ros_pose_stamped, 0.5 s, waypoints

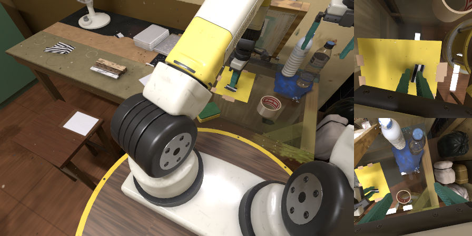R 677 -162 262, 0 0 -100, 0 -100 0, 110. L 652 90 28, -1 0 -100, -99 16 1, 18. Camera -68 32 644, 54 27 -80, 44 -90 0
right_pose: {position: {x: 0.6769, y: -0.1616, z: 0.2616}, orientation: {x: 1.000, y: 0.000, z: -0.001, w: 0.000}}
right_gripper: {position: 0.1100}
left_pose: {position: {x: 0.6515, y: 0.0902, z: 0.0279}, orientation: {x: 0.649, y: -0.761, z: -0.003, w: 0.001}}
left_gripper: {position: 0.0178}

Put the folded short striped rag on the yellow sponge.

right_pose: {position: {x: 0.6768, y: -0.1618, z: 0.2616}, orientation: {x: 1.000, y: 0.000, z: 0.000, w: 0.000}}
left_pose: {position: {x: 0.6512, y: 0.0918, z: 0.0124}, orientation: {x: 0.649, y: -0.761, z: -0.002, w: 0.001}}
left_gripper: {position: 0.0098}
